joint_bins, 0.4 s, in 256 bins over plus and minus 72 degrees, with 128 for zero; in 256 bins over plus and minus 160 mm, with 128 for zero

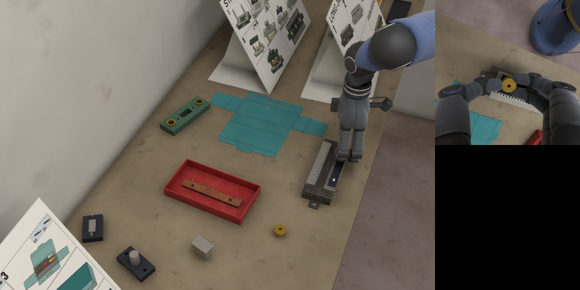R joints 154 43 -121 127 -78 45 39, 529 -233 47, 0 0 -100, -61 79 0, 16, tips 0 -21 158, 15 18 160, -15 18 160. Torso joints 236. Base. Camera 86 670 987, 50 -52 -69, -73 -69 -1

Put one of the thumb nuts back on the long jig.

128 128 128 128 128 128 128 44 128 123 129 128 134 129 128 134 129 128 128 128 128
